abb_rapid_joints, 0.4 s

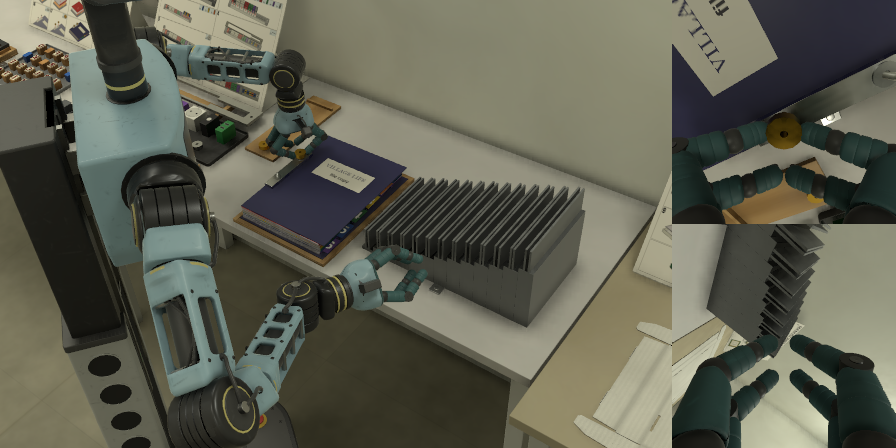R joints -9 64 -44 133 -60 -45 62, 443 -180 170, 96 23 -14, -5 65 76, 9, tips 19 -13 131, 19 13 131, -19 13 131, -19 -13 131. L joints -8 61 -10 116 56 -88 35, 359 358 47, 0 0 -100, -99 -14 0, 19, tips 19 17 109, 19 -17 109, -19 -9 104, -19 9 104. Torso joints 750. Base. Camera 105 -1153 1211, 16 72 -67, 96 -27 -7
T_ROB_R: MoveAbsJ [-9.4,63.6,-43.8,132.6,-60.1,-45.0,62.1], vmax, fine, tool0;
T_ROB_R: g_MoveTo 9.2;
T_ROB_R: Set_thumb [18.5,-12.6,130.9];
T_ROB_R: Set_index [18.6,12.8,130.8];
T_ROB_R: Set_middle [-18.6,13.0,130.8];
T_ROB_R: Set_ring [-18.6,-12.9,131.1];
T_ROB_L: MoveAbsJ [-8.3,61.0,-9.5,116.0,56.0,-87.5,35.1], vmax, fine, tool0;
T_ROB_L: g_MoveTo 18.6;
T_ROB_L: Set_thumb [18.6,17.4,108.6];
T_ROB_L: Set_index [18.6,-17.4,109.1];
T_ROB_L: Set_middle [-18.6,-8.5,104.2];
T_ROB_L: Set_ring [-18.6,8.8,104.2];
Set_torso [749.8];
Set_base [0.0,0.0,0.0];

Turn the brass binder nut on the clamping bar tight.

T_ROB_R: MoveAbsJ [-9.6,63.7,-43.8,132.7,-60.2,-45.1,62.2], vmax, fine, tool0;
T_ROB_R: g_MoveTo 9.1;
T_ROB_R: Set_thumb [18.5,-12.1,130.5];
T_ROB_R: Set_index [18.6,12.2,130.8];
T_ROB_R: Set_middle [-18.6,13.1,130.8];
T_ROB_R: Set_ring [-18.6,-12.3,130.7];
T_ROB_L: MoveAbsJ [2.8,65.1,-22.1,113.2,59.6,-83.9,-22.2], vmax, fine, tool0;
T_ROB_L: g_MoveTo 3.9;
T_ROB_L: Set_thumb [18.6,13.5,106.7];
T_ROB_L: Set_index [18.6,-9.4,105.1];
T_ROB_L: Set_middle [-18.6,-10.9,105.9];
T_ROB_L: Set_ring [-18.6,11.0,105.8];
Set_base [0.1,0.0,0.0];
